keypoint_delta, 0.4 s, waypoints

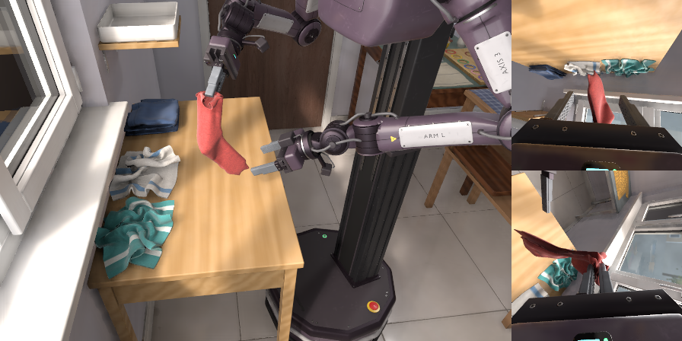R -102 433 811, -28 57 -77, -20 -82 -54, 8. L 17 603 777, -82 51 26, -28 4 -96, 81. Base. Camera 1577, 0 64 77, 100 0 0

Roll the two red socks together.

R500500501500504502499496497 L473496525508512486504513496 B500500500
